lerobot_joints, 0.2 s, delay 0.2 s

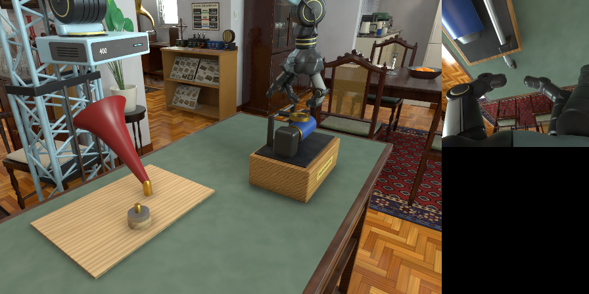R joints 13 51 26 91 -26 39 -120, 823 80 174, 5 7 -100, -80 61 0, 32, tips 0 -29 158, 30 124 157, 0 26 160, -30 125 157. Torso joints 679. Base. Camera 863 -894 446, -28 86 -41, 95 31 -1
{"j1.pos": 12.8, "j2.pos": 51.5, "j3.pos": 25.8, "j4.pos": 90.8, "j5.pos": -25.7, "j6.pos": 39.3, "j7.pos": -119.7, "grip.pos": 21, "thumb_x.pos": 0.0, "thumb_y.pos": -28.8, "thumb_z.pos": 158.2, "index_x.pos": 30.3, "index_y.pos": 124.4, "index_z.pos": 157.0, "middle_x.pos": 0.0, "middle_y.pos": 26.5, "middle_z.pos": 159.9, "ring_x.pos": -30.3, "ring_y.pos": 124.8, "ring_z.pos": 156.7, "t1.pos": 678.9, "forward.pos": 0.0, "left.pos": 0.0, "turn_left.pos": 0.0}

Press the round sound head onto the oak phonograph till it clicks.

{"j1.pos": 21.2, "j2.pos": 53.0, "j3.pos": 30.5, "j4.pos": 85.3, "j5.pos": -15.2, "j6.pos": 47.8, "j7.pos": -118.7, "grip.pos": 21, "thumb_x.pos": 0.0, "thumb_y.pos": -28.5, "thumb_z.pos": 158.2, "index_x.pos": 30.3, "index_y.pos": 124.4, "index_z.pos": 156.9, "middle_x.pos": 0.0, "middle_y.pos": 27.0, "middle_z.pos": 160.2, "ring_x.pos": -30.3, "ring_y.pos": 125.8, "ring_z.pos": 156.5, "t1.pos": 678.9, "forward.pos": -0.1, "left.pos": 0.0, "turn_left.pos": 0.0}
